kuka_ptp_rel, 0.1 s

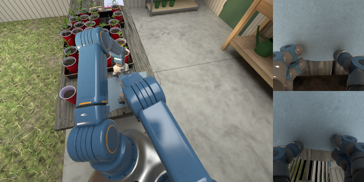R joints -64 87 -18 73 14 39 90, 328 281 788, -1 1 -100, 74 -67 -1, 50, tips 0 -37 116, 15 35 117, -15 35 117. L joints 32 56 -2 77 -25 39 -57, 483 450 788, -1 0 -100, -74 67 1, 49, tips 0 37 116, 15 -35 118, -15 -35 118. Torso joints 201. Camera 38 37 1521, 44 28 -85, 54 -84 0

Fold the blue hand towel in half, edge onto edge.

R: PTP_REL {A1 0.12, A2 0.31, A3 0.01, A4 -0.25, A5 0.01, A6 -0.09, A7 -0.03}
R: GRIP(50.2)
L: PTP_REL {A1 0.02, A2 0.25, A3 -0.06, A4 -0.03, A5 -0.04, A6 -0.24, A7 0.06}
L: GRIP(49.9)
